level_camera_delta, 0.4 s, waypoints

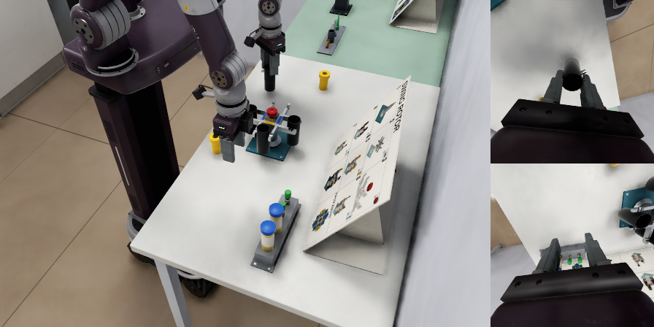R -48 733 742, 0 100 0, 40 0 92, 48. L 57 816 1198, 0 100 0, -54 0 84, 35. Base. Camera 920, -2 73 69, 100 3 0

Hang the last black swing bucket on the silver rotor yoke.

R499500500 L512422423499502500494 B500500500
